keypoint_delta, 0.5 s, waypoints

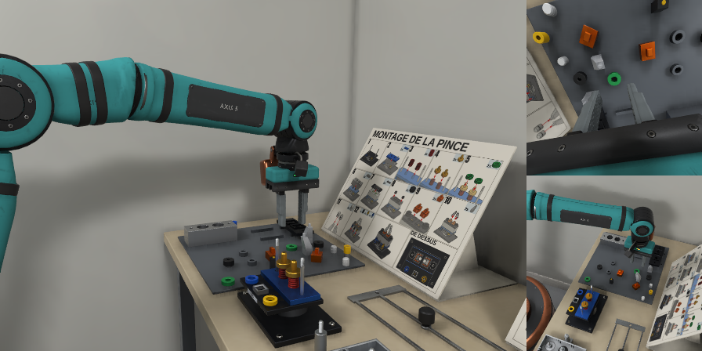R 63 286 930, 0 100 0, -93 0 -37, 39. Camera 364, 0 19 98, 100 1 0

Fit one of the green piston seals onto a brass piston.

R500558500499499500500499499
